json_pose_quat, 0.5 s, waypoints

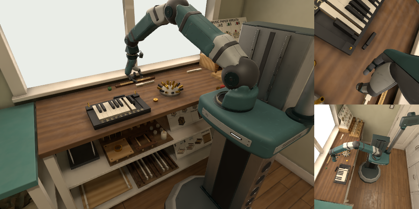R 161 -599 103, -57 5 -82, 79 -21 -57, 14, tips 15 27 124, 16 67 125, 6 43 74. Base. Camera 584 353 574, -43 -73 -54, -86 50 0
{"arm": {"position": [0.161, -0.599, 0.103], "rotation": [0.207, -0.747, -0.592, 0.220], "gripper": 0.014, "thumb": [0.015, 0.027, 0.124], "index": [0.016, 0.067, 0.125], "middle": [0.006, 0.043, 0.074]}, "base": [0.000, 0.000, 0.000]}

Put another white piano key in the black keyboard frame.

{"arm": {"position": [0.122, -0.642, 0.103], "rotation": [0.132, -0.923, -0.327, 0.155], "gripper": 0.015, "thumb": [0.015, 0.026, 0.125], "index": [0.015, 0.068, 0.126], "middle": [0.006, 0.043, 0.075]}}
